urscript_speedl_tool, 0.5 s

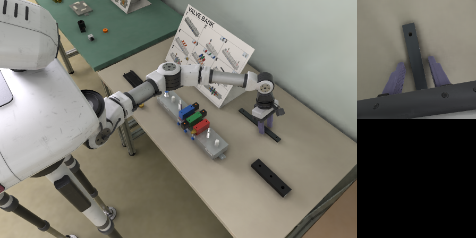R 372 922 636, 22 94 -27, -77 -1 -64, 44. Base. Camera 937, 0 80 60, 100 0 0

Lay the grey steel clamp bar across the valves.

speedl(in_tool([0.000, 0.000, 0.001, 0.00, 0.00, 0.00]), a=5)
rq_move(240)
set_base([0.000, 0.000, 0.000])
